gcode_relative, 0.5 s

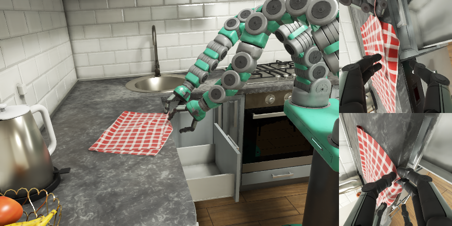R 743 -126 863, 62 39 -67, -57 -36 -74, 0, tips 0 -6 147, 12 11 147, -12 4 149. L 692 3 856, 77 -19 -61, -59 14 -79, 60, tips 0 39 145, 12 -38 147, -12 -38 147. Camera 598 1085 1324, 11 -93 -36, -99 -9 -6

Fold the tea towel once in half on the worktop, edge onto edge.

T1 G91 G1 X1.8 Y0.7 Z10.2
T1 M100 (thumb) 0.0 2.3 -2.4
T1 M100 (index) 0.0 -6.2 -2.4
T1 M100 (middle) 0.0 -4.8 -2.5
T2 G91 G1 X0.0 Y-0.1 Z0.0 A0.0 B0.0 C0.0 S60.2
